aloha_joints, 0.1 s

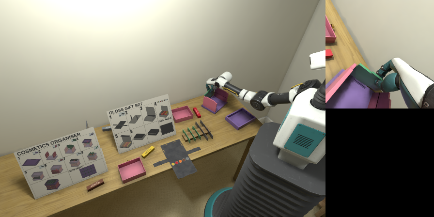R joints 35 21 52 10 -48 -6, 604 -480 892, 4 -19 -98, 99 -13 6, 1, tips 16 38 125, 24 53 126, 7 54 125, -10 43 56, -22 42 51. Torso joints 451. Base. Camera 125 815 1981, 43 -58 -69, -82 -58 -2
[0.611, 0.375, 0.911, 0.180, -0.832, -0.102, 0.01, 0.016, 0.038, 0.125, 0.024, 0.053, 0.126, 0.007, 0.054, 0.125, -0.010, 0.043, 0.056, -0.022, 0.042, 0.051, 0.451, 0.000, 0.000, 0.000]

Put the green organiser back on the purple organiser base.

[0.593, 0.372, 0.943, 0.174, -0.847, -0.089, 0.00, 0.019, 0.057, 0.118, 0.021, 0.043, 0.121, 0.006, 0.047, 0.122, -0.010, 0.044, 0.056, -0.021, 0.041, 0.052, 0.451, 0.000, 0.000, 0.000]
